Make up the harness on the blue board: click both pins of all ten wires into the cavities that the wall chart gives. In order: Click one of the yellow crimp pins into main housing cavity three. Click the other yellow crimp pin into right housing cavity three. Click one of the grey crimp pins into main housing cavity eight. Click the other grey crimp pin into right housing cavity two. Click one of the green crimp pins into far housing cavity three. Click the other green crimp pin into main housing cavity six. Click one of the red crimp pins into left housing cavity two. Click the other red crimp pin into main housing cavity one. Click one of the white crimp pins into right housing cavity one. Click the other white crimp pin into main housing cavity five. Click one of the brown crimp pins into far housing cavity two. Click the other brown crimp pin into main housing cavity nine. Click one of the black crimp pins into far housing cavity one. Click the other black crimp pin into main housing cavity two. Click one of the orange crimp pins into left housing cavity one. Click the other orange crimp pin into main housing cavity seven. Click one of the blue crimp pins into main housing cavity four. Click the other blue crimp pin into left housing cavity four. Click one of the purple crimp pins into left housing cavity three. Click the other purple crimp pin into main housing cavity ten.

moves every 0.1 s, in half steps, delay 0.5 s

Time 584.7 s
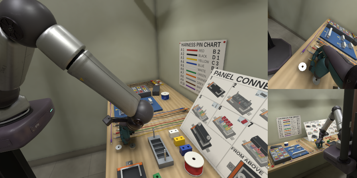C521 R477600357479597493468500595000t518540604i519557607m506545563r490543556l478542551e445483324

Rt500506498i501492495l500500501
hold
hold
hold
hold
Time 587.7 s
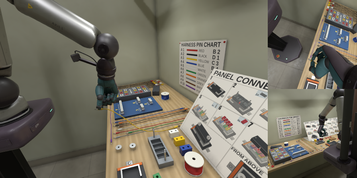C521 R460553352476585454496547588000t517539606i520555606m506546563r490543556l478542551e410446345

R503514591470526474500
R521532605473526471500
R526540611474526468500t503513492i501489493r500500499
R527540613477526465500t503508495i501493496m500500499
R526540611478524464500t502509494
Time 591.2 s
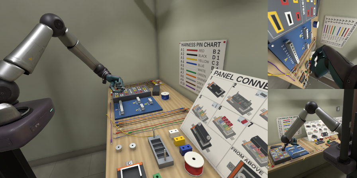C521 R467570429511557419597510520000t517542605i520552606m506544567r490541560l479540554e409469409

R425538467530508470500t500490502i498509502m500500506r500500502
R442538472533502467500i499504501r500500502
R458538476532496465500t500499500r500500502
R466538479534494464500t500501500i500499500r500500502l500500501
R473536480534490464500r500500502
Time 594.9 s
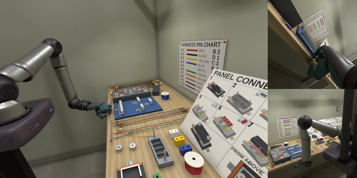C521 R447602419558574466581443512011t517528606i517566607m506543574r490540566l479539560e386492431

R503494501511492546500t500503499i500497500r500501499
R503494501512492548500t501504499i501496500
R504494500513492547500t501504499i501496500m500500499
R504494500519494544500t501505498i501495499r499500499
R504496500527496534500t501507497i501495499m500500499l500500499
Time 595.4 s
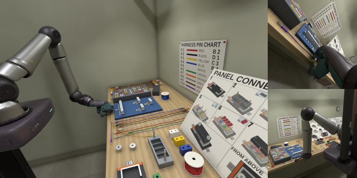C521 R448602419537589473593466513006t517532605i518563606m506544570r490540562l478540557e394479423

R504498498535498523500t500499501i499503503m500500505r500499505l500499504e568478433
R500500496540498514500i498506504e585490427
R499504494540500510500t499495503i498507505m500500505e613504407
R502502495535500508500i498507504e611512403
Ri498507503
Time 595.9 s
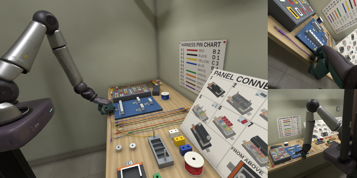C521 R448601420508598484599495516001t518534605i519558605m506543569r490541561l479540556e403466409

R504500498i498508504
hold
Ri498509504
R499500498500500500500i498509503
Ri498509503
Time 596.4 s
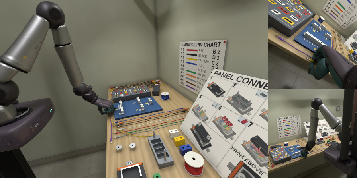C521 R447601421499600509599500517003t518532607i518558607m506543574r490540566l479539560e420464393

R501500497i498509503
hold
hold
R504500498
R504496498497500499500
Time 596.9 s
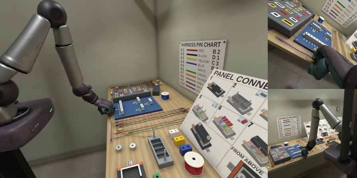C521 R447601421498599511598500517005t517532607i518560608m506543574r490540566l479539560e424464389

R504494500496500500500t500501499i499503501e497496495
R504494500500500500500t501505498i501496499m500500499r500500499l500500499e510500484
R503498501507500501500t501511495i502490495m500500497r500500497l500500498e528506471
R500502500512500503500t502515492i503485491l501500497e539514466
R496506500512500503500t501514493i502487492m500500497r500500497e543518464
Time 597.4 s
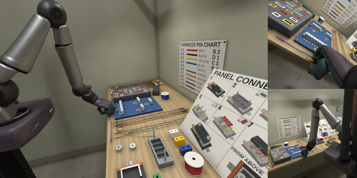C521 R447601421498599511598500517006t517532607i518562608m506543574r490540566l479539560e424464389

R496506500510500502500t501507497i501494497m500500497r500500497l501501497
R497508499t499492503i498503504m500500503r500500503l500500503e532518478
R500508500t500498501i498498502m500500502r500500502l500500502e527516483
R502508499t500498504i499500505m500500504r500500504l500500503e525516484
Rt500499504e522516485
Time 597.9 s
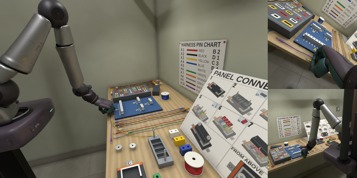C521 R447600421497599514598500518000t519542603i519554603m507543571r490540564l479539557e427464385

R499508498t499500504i499499504l500500501
R499512498t500501503i500498502e522518485
R499510498e524518484
R499506498e520514482
R499498498e513506481
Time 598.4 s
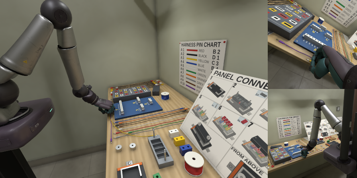C521 R448601421497598517598500518000t518540603i520553604m507543572r490540565l479539559e433467380

R497490499t500502502e506498480
R497482499e500490476
R497472499t500501499i500497499e496484469
R498466496t501509494i502490494m500500498r500500498l500500498e494480463
R498472496t502516489i503484489m500500497r500500497e495486471
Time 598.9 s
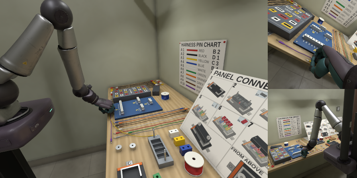C521 R448600421497598517598500518000t518540605i520552607m507543574r491540566l479539559e435468376

Rt503518488i504483487m500500497l501500497
Ri504484488m500500497r500500497l501501497
Rt503518488m500500497r500500497
Rt502516489i503486489m500500497l500500498
Rt502511493i503490493m500500497r499500497l500500498
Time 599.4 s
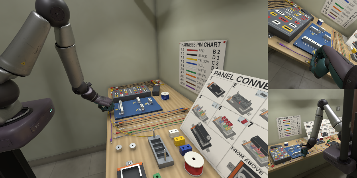C521 R448596421497599517598500518000t517541606i519551608m507543573r491540565l479539559e435466371

R493500503497500495500t502508494i502493494r499500498
R481502511491500486500t500497499i500506499m500500502r500500502l500500501
R469504519485500478500t499485500i498520501m500499504r500500502l501498503
R464506522481502474500t498479501i497524501m499500507r500501505l500499505
R466508523480502472500t499482501i498518501l500500504
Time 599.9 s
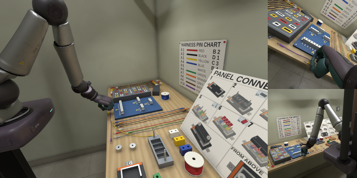C521 R448594421497598517598500518000t517541606i519550607m507543568r491540561l479540555e435465369

R477510522480504472500r500501503
R486510522480504472500i500501500r500500502
R491512522482504471500
R492514520482506471500
R493514514482506471500t500501500
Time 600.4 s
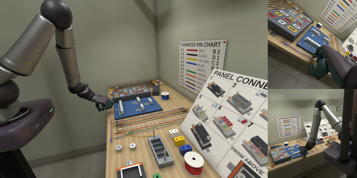C521 R444595424506599511598492518011t517529606i518567608m507543571r490540562l479538557e434467378

R495516509483506473500i499499500
R498516505484506472500
R499518503486506476500i500499500
R498520501491506482500
R499522498495504489500
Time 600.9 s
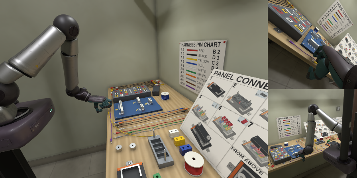C521 R442597428526596496595475517024t516520606i517574608m506543574r490540566l479539559e430476396

R499522498
R504516498
R511510499
R517508499
R522506496
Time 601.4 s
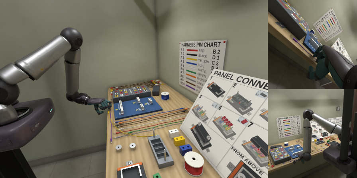C521 R442601429543589485590460517022t516521606i517573608m506543574r490540566l479539559e426486409

R525506488i499501503
R524506480
R519506471i499503504
R514506465i499503504
R511506462501500506500t500502500i499500502
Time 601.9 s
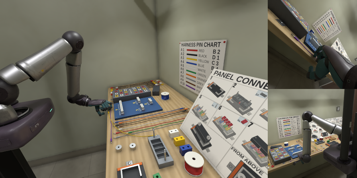C521 R444603429545588484589457516022t516521606i517572605m506543574r490540566l479539559e426489412

R511504462503498512500t501506499i501495500m500500498r500500498l500500499
R511502466504496518500t501510497i502490497m500500497r500500497l501500497
R508500474507496523500t501515495i502485495
R504500485508496525500t501515495i502485495m501500497r500500497l501501497
R504500489510496526500t501513496i502489497m501500497r500500497l500500498
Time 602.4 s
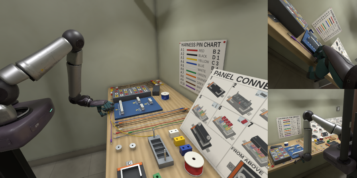C521 R448603426545588484589457516023t516521606i517573607m506543574r490540566l479539559e428488409

R506496495510496526500t501514496i501492500m500500497l500500498
R509494496512496525500t501514495i500495502m500500497r500500497l500500498
R509494496511498523500t500513495m500500497l500501498
R511494495511498523500t500508496i500501503m500500497r500501497l500501498
R511494495511498523500t499507496i499503503m500500499r500500499l500500499
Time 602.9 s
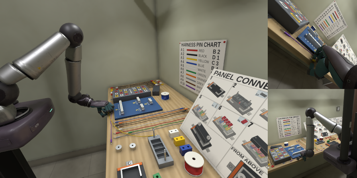C521 R448603421535593489593467517005t518531604i519558601m506543570r490540562l479540556e431483402

R511494495511498523500t499503497i499505504m500500502r500500502l500500502
R512492497511498523500t498500499i498508505m500500505r500499504l501499506
R512492497512500525500t498498500i498508505l500499505
R510494498516500524500t498499499i498507504l500499504
R511498495523500520500i498508504m500500502r500500502e528498429
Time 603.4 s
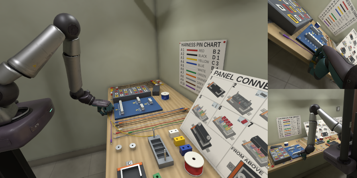C521 R448602421518598497597483518000t519533607i520553602m507543565r490541558l479540553e434476391

R509500496524500513500i498510505m500500502l500500502e536510432
R509500496518500509500i498511505m500500502r500500502e529512449
Ri498512505m500500502r500500502e516508473
R510502498i497513504m500500502
Ri497514504
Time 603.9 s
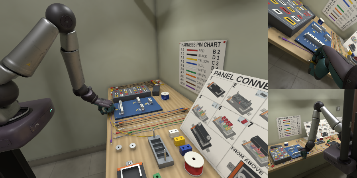C521 R448601422502600506598497518003t517532606i519556605m507543570r491540562l478539558e436470380

R510502498501502502500i497514504m499501502r499501501
Ri497515504
Ri497515504
Rt500501500
R509502496i497515504e504502489
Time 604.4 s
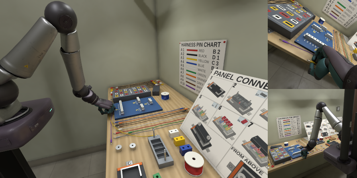C521 R447601422498599515598499519003t517532606i519557607m507543573r491540565l478539560e440472372

R504500494i497515504e509506482
R504502494i497515504e514510478
Rt500505500i499503503e516512477
R508504494i500497500
Ri500495500
Ri500495499
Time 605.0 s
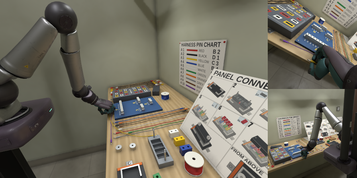C521 R447601422498599515598499519004t517532606i518559607m506544574r490540566l478539560e441472372

Ri500495500
Rt500499499i500498499
Rt501507496i502491495m500500497r500500498l501500498
Rt501509495i502491495r500500497
R501502497t501507497i501493497m500500497l501500497
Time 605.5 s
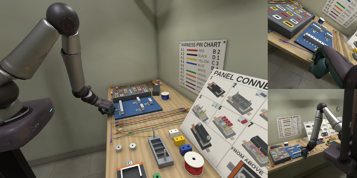C521 R447601421498599516598499518000t517537606i518558608m506544574r490540566l478539560e443474369

Ri501493497m500500497r500500497
R502502499t501508496i501492496m501500497r500500497l500500497
Rt501509496i502491495m500500497
hold
R499496498t501511495i502490495m500500498r500501498l500501498
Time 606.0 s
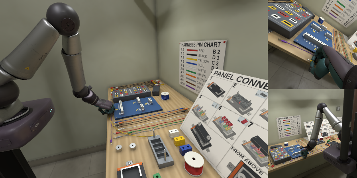C521 R448601421498599516598500518000t518537605i520554607m506544572r490540564l479539559e443474369

R499488498
R499480498t501512494i502489493
R499472498t502514493i503488492m500501499r500501499
R499466498
R499464498t502514492i503486491m500500498r500501499l501501499
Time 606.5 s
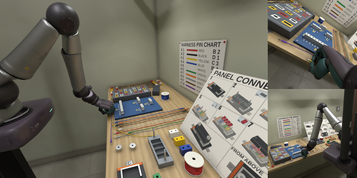C521 R448601421497599516598500518000t518537605i519553607m506544568r490540561l478539555e443474368

R497474499
Rt502515491i503485490m500500499r500501499l500501499
hold
Rt502516490i503485489m500501499r500501499l500500499
Rt501512493i502489492m500501498r500501498l500500498
